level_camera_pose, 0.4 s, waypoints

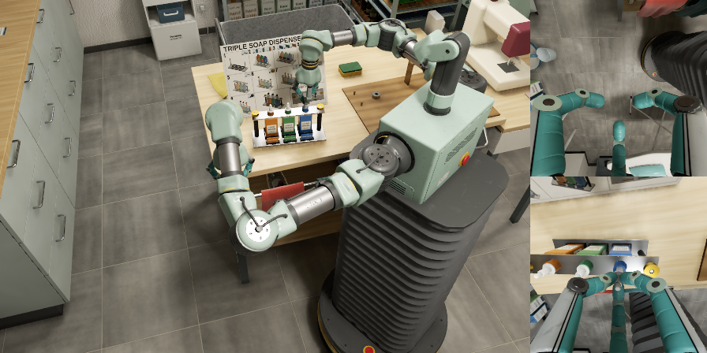R 108 1059 1356, -6 100 1, 91 6 -40, 6, tips 0 -11 146, 9 5 146, -10 5 146. L -124 917 813, 0 100 0, 73 0 68, 44, tips 0 30 132, 26 -15 133, -26 -15 133. Base. Camera 1231, -3 74 67, 100 4 0
R527765589494600501591506460006t500500500i500500500m500500500 L469729453500600500573500568044t500500500i500500500m500500500 B500500500

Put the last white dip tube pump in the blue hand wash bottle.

R527770589494600501591506460000t500515491i483489488m518487487
